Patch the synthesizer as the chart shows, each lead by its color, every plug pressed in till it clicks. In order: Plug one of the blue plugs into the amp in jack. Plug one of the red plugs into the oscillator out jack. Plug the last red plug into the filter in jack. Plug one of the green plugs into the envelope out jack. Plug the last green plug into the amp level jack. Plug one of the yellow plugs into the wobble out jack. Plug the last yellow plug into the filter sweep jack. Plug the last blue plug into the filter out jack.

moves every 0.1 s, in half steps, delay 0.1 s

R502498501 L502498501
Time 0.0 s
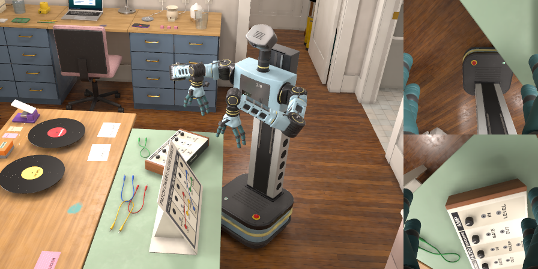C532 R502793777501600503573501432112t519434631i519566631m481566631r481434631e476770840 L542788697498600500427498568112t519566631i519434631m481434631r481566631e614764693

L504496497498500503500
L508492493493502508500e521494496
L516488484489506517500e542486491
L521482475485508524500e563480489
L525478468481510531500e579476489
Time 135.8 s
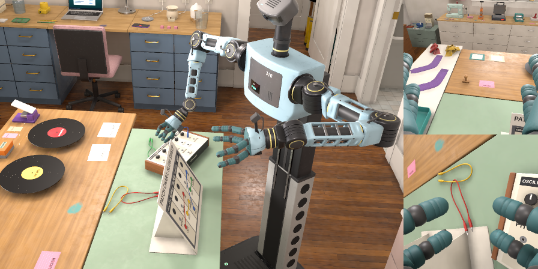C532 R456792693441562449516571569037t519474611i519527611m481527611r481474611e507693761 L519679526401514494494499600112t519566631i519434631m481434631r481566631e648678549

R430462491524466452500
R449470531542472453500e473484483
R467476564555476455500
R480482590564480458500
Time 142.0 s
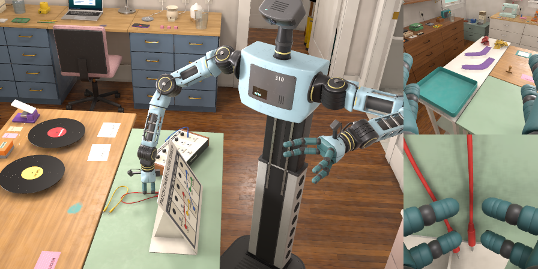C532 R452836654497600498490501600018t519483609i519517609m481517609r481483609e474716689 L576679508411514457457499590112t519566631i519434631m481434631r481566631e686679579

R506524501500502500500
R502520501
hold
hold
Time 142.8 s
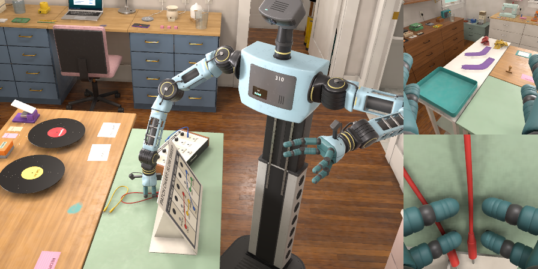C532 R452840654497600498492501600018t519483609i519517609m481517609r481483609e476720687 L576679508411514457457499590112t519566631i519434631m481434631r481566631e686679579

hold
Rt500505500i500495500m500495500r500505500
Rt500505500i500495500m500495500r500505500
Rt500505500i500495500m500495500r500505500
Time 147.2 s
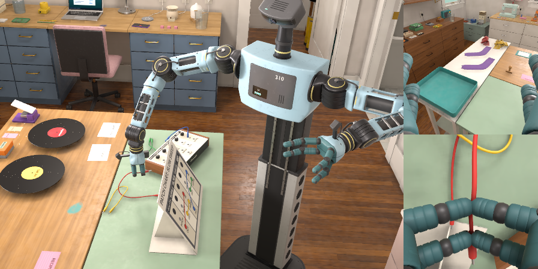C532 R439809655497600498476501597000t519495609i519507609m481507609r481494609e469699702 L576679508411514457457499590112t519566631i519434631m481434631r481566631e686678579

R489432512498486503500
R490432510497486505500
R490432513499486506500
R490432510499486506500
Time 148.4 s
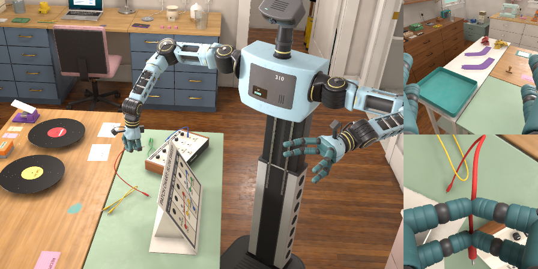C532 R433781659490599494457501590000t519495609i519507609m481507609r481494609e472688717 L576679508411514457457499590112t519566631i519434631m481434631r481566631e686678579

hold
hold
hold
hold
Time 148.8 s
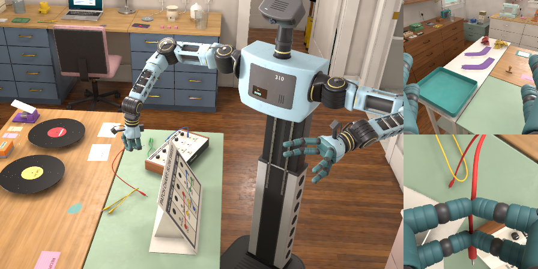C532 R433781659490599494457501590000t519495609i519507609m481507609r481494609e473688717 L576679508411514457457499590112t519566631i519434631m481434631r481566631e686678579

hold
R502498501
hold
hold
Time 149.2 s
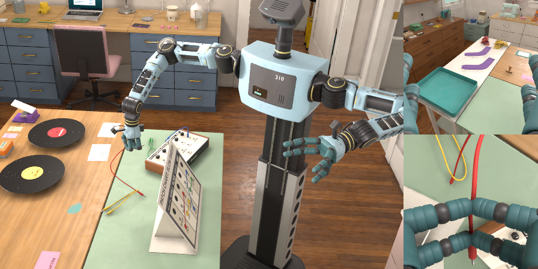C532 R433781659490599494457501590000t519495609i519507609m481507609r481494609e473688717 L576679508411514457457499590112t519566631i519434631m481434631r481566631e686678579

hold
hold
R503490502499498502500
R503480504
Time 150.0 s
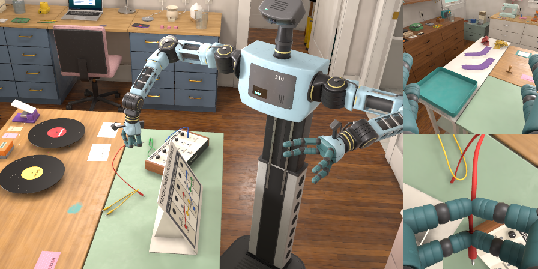C532 R433775659489599492453501588000t519495609i519507609m481507609r481494609e474686721 L576679508411514457457499590112t519566631i519434631m481434631r481566631e686678579

R502440505498492503500
R502440505498492503500
R502440505497490505500
R502440505497490505500
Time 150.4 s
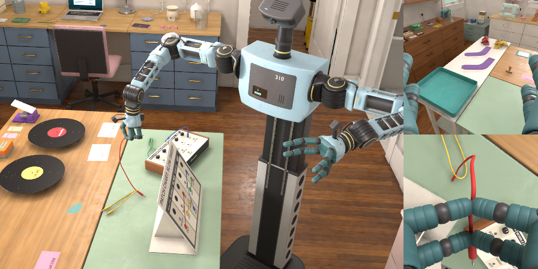C532 R433766660487599491449501586000t519495609i519507609m481507609r481494609e476683724 L576679508411514457457499590112t519566631i519434631m481434631r481566631e686678579

R502440505497490505500
R502438505498490503500e515494522
R503440506498490503500
R503440506498492503500
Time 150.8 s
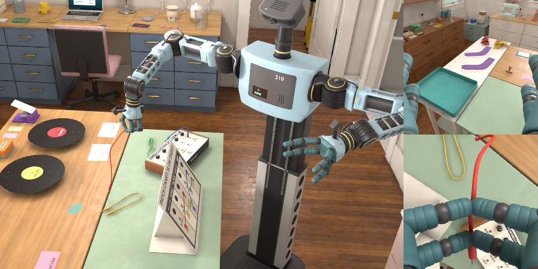C532 R433757660485598488445501583000t519495609i519507609m481507609r481494609e479682728 L576679508411514457457499590112t519566631i519434631m481434631r481566631e686679579

R504448505498492503500
R503458504
R503472504
hold
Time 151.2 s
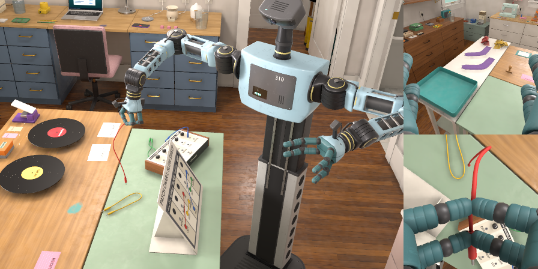C532 R434750661484598487442501581000t519495609i519507609m481507609r481494609e481681730 L576679508411514457457499590112t519566631i519434631m481434631r481566631e686679579

hold
hold
hold
hold
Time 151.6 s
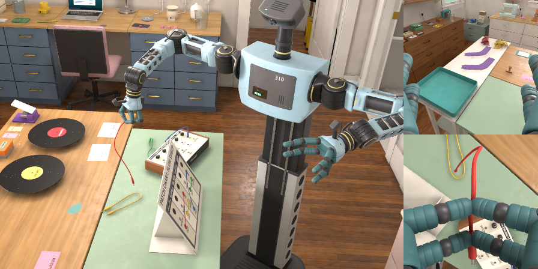C532 R433749661484598487442501581000t519495609i519507609m481507609r481494609e481681730 L576679508411514457457499590112t519566631i519434631m481434631r481566631e686679579

hold
hold
hold
hold
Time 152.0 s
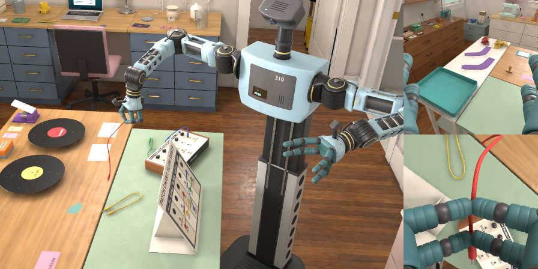C532 R433749661484598487442501581000t519495609i519507609m481507609r481494609e481681730 L576679508411514457457499590112t519566631i519434631m481434631r481566631e686679579

hold
hold
hold
hold
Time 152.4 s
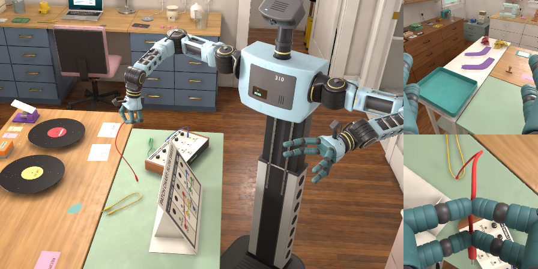C532 R433749661484598487442501581000t519495609i519507609m481507609r481494609e481681730 L576679508411514457457499590112t519566631i519434631m481434631r481566631e686679579

hold
hold
hold
hold
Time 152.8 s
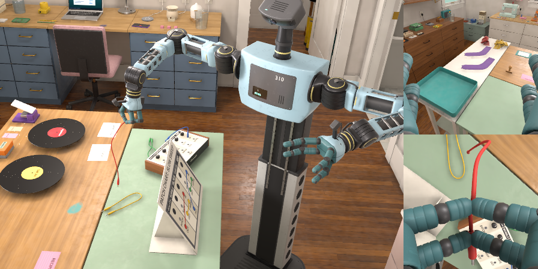C532 R433749661484598487442501581000t519495609i519507609m481507609r481494609e481681730 L576679508411514457457499590112t519566631i519434631m481434631r481566631e686679579

hold
hold
hold
hold
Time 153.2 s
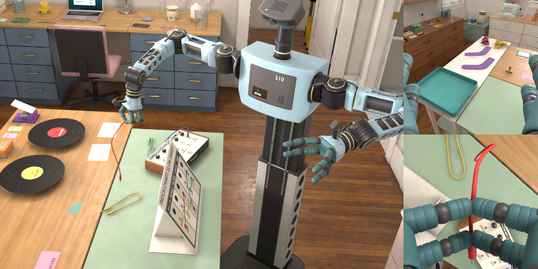C532 R433749661484598487442501581000t519495609i519507609m481507609r481494609e481681730 L576679508411514457457499590112t519566631i519434631m481434631r481566631e686679579

hold
hold
hold
hold
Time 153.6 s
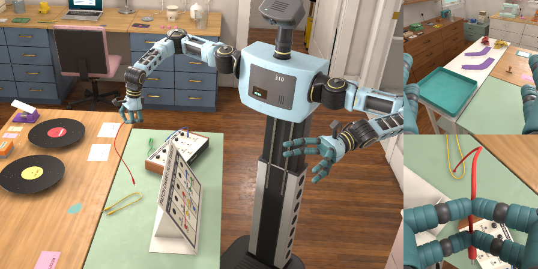C532 R433749661484598487442501581000t519495609i519507609m481507609r481494609e481681730 L576679508411514457457499590112t519566631i519434631m481434631r481566631e686679579

hold
hold
hold
hold
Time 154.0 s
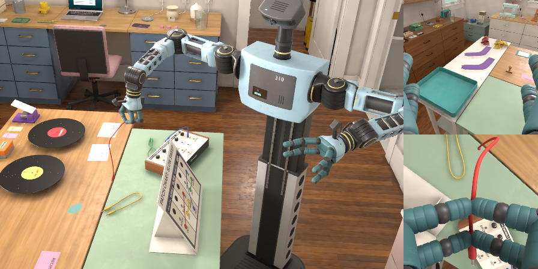C532 R433749661484598487442501581000t519495609i519507609m481507609r481494609e481681730 L576679508411514457457499590112t519566631i519434631m481434631r481566631e686679579

hold
hold
hold
hold
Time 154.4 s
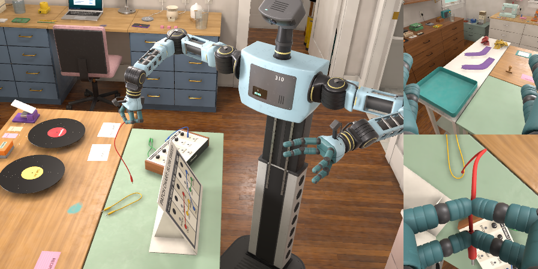C532 R433749661484598487442501581000t519495609i519507609m481507609r481494609e481681730 L576679508411514457457499590112t519566631i519434631m481434631r481566631e686679579

hold
hold
hold
hold
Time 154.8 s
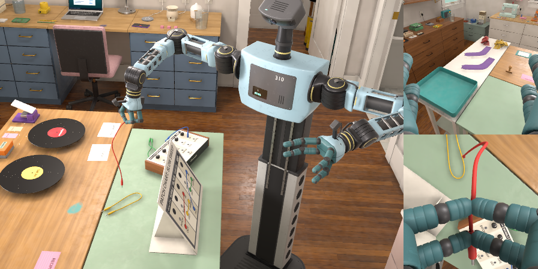C532 R433749661484598487442501581000t519495609i519507609m481507609r481494609e481681730 L576679508411514457457499590112t519566631i519434631m481434631r481566631e686679579

hold
hold
hold
hold
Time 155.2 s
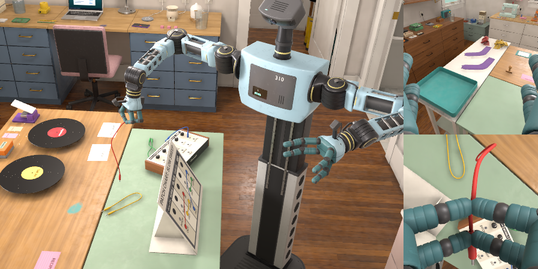C532 R433749661484598487442501581000t519495609i519507609m481507609r481494609e481681730 L576679508411514457457499590112t519566631i519434631m481434631r481566631e686679579

hold
hold
hold
hold
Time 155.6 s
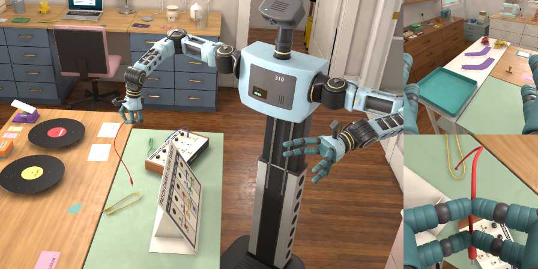C532 R433749661484598487442501581000t519495609i519507609m481507609r481494609e481681730 L576679508411514457457499590112t519566631i519434631m481434631r481566631e686679579

hold
hold
hold
hold
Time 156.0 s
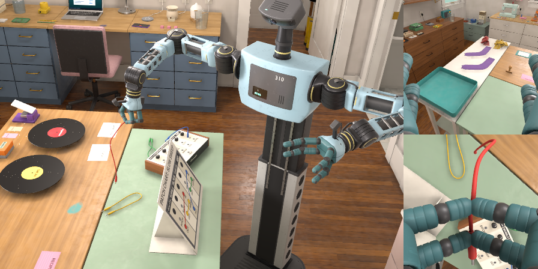C532 R433749661484598487442501581000t519495609i519507609m481507609r481494609e481681730 L576679508411514457457499590112t519566631i519434631m481434631r481566631e686679579

hold
hold
hold
hold
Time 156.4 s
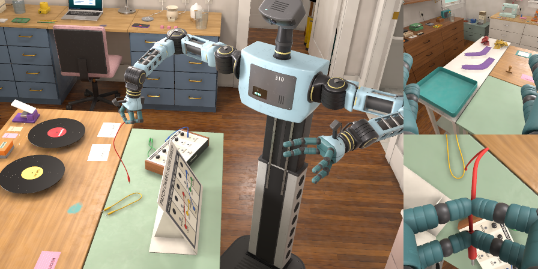C532 R433749661484598487442501581000t519495609i519507609m481507609r481494609e481681730 L576679508411514457457499590112t519566631i519434631m481434631r481566631e686679579

hold
hold
hold
hold
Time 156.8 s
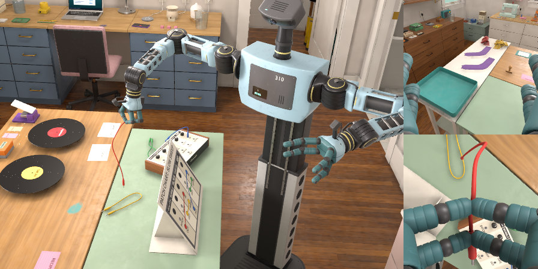C532 R433749661484598487442501581000t519495609i519507609m481507609r481494609e481681730 L576679508411514457457499590112t519566631i519434631m481434631r481566631e686679579

hold
hold
hold
hold
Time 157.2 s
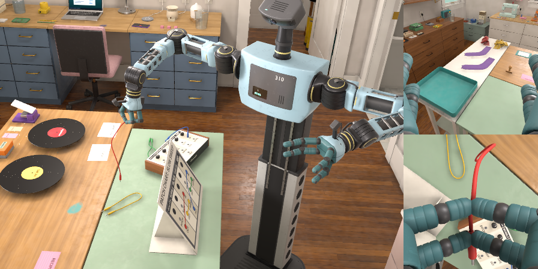C532 R433749661484598487442501581000t519495609i519506609m481507609r481494609e481681730 L576679508411514457457499590112t519566631i519434631m481434631r481566631e686679579

hold
hold
hold
hold
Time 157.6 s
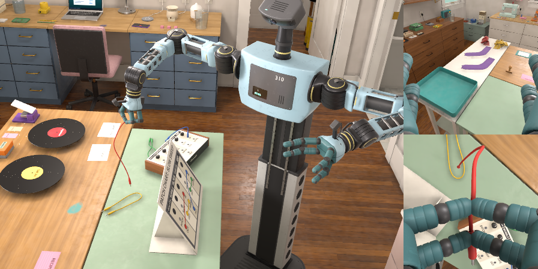C532 R433749661484598487442501581000t519495609i519506609m481507609r481494609e481681730 L576679508411514457457499590112t519566631i519434631m481434631r481566631e686679579

hold
hold
hold
hold
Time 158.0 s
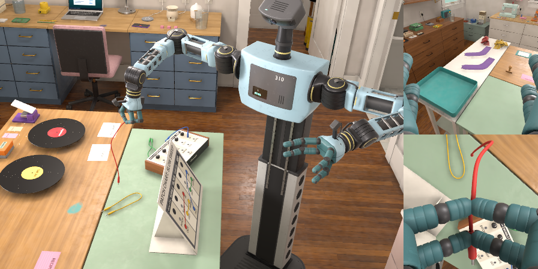C532 R433749661484598487442501581000t519495609i519506609m481507609r481494609e481681730 L576679508411514457457499590112t519566631i519434631m481434631r481566631e686679579

hold
hold
hold
hold
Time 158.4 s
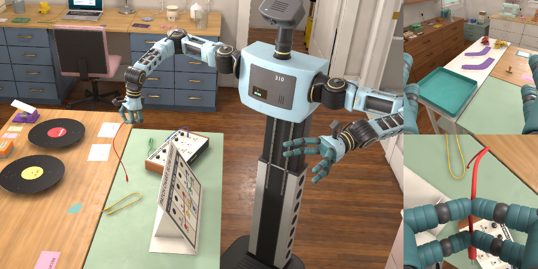C532 R433749661484598487442501581000t519495609i519506609m481507609r481494609e481681730 L576679508411514457457499590112t519566631i519434631m481434631r481566631e686679579

hold
hold
hold
hold
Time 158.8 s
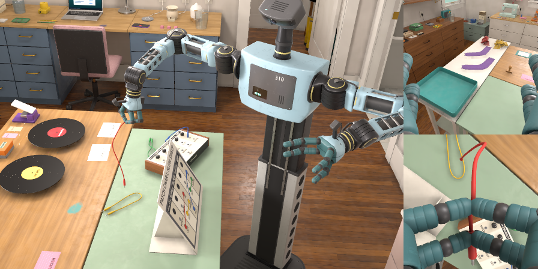C532 R433749661484598487442501581000t519495609i519506609m481507609r481494609e481681730 L576679508411514457457499590112t519566631i519434631m481434631r481566631e686679579

hold
hold
hold
hold
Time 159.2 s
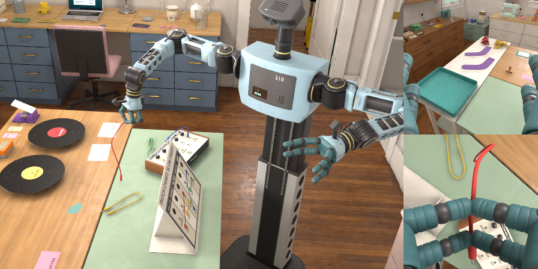C532 R433749661484598487442501581000t519495609i519506609m481507609r481494609e481681730 L576679508411514457457499590112t519566631i519434631m481434631r481566631e686679579

hold
B500500496
B501501485
B502502468
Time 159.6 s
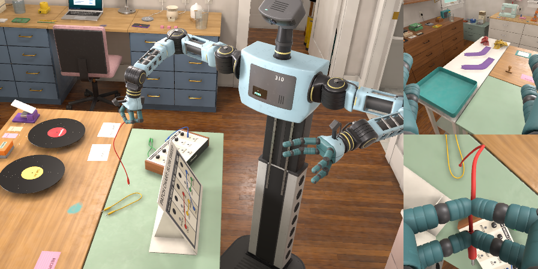C532 R434749663483598487443501582000t519495609i519506609m481507609r481494609e482681732 L574679508410514459458499591112t519566631i519434631m481434631r481566631e685679577

B502503452
B503504440
B504504431
B504504427
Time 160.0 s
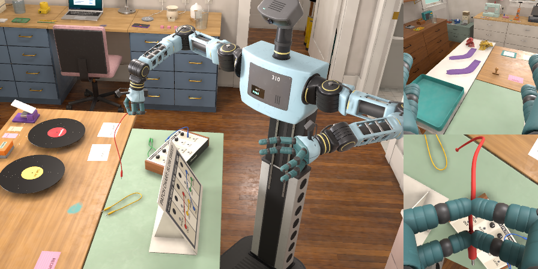C532 R435749686482598490457501590000t519495609i519506609m481507609r481494609e494681747 L549679511405514474473499596112t519566631i519434631m481434631r481566631e670679562

B503504428
B503504434
B503503444
B502503458
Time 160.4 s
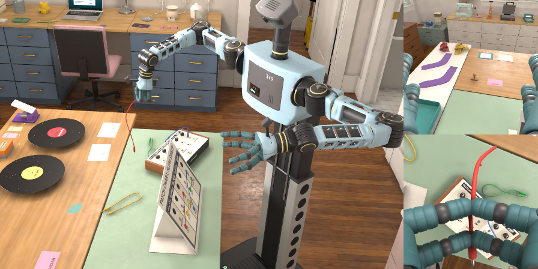C532 R443749716480598494476501597000t519495609i519506609m481507609r481494609e512681762 L519679521401514494493499600112t519566631i519434631m481434631r481566631e650679547

B501502475
hold
hold
hold
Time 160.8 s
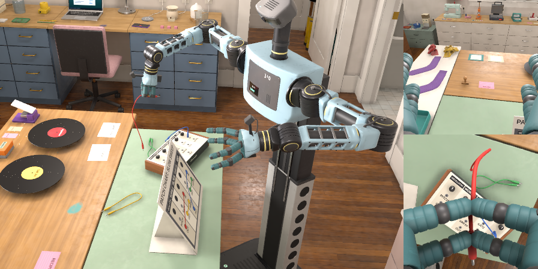C532 R445749720480598495479501598000t519495609i519506609m481507609r481494609e516681765 L515679523401514496496499600112t519566631i519434631m481434631r481566631e644679544

hold
hold
hold
hold
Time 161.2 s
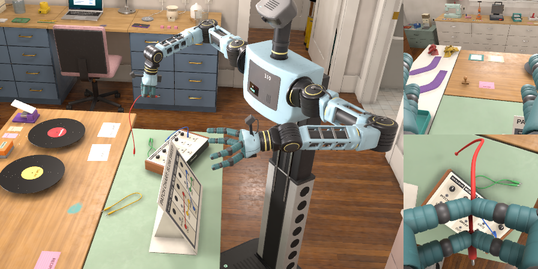C532 R445749719480598495479501598000t519495609i519506609m481507609r481494609e516681765 L515679523401514496496499600112t519566631i519434631m481434631r481566631e645679544

hold
hold
hold
hold
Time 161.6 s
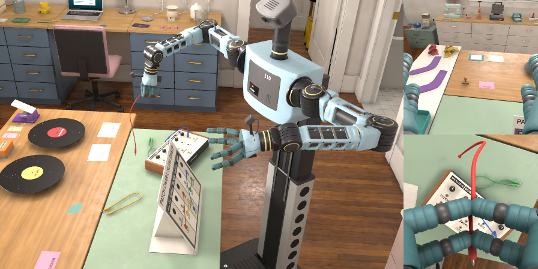C532 R445749719480598495479501598000t519495609i519506608m481507609r481494609e516681764 L515679523401514496496499600112t519566631i519434631m481434631r481566631e645679544

hold
hold
hold
hold
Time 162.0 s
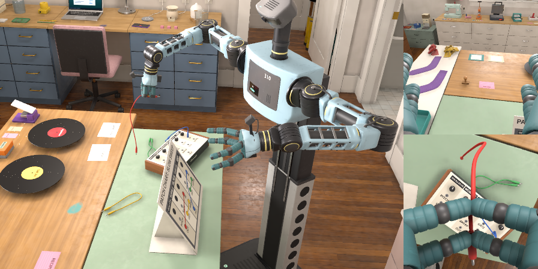C532 R445749719480598495479501598000t519495609i519506608m481507609r481494609e516681764 L515679523401514496496499600112t519566631i519434631m481434631r481566631e645679544

hold
hold
hold
hold
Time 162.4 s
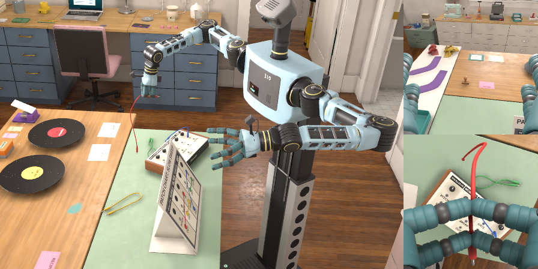C532 R445749719480598495479501598000t519495609i519506608m481507609r481494609e516681764 L515679523401514496496499600112t519566631i519434631m481434631r481566631e645679544

hold
hold
hold
hold
